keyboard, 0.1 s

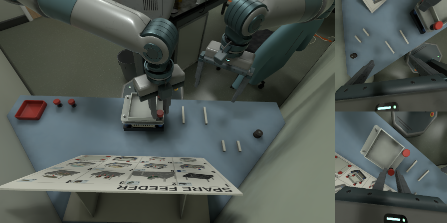R -15 465 312, 0 100 0, 89 0 46, 33. L 181 450 398, 0 100 0, -88 0 47, 128. Base. Camera 578, 2 83 56, 100 -2 0

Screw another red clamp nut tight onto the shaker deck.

R> q12
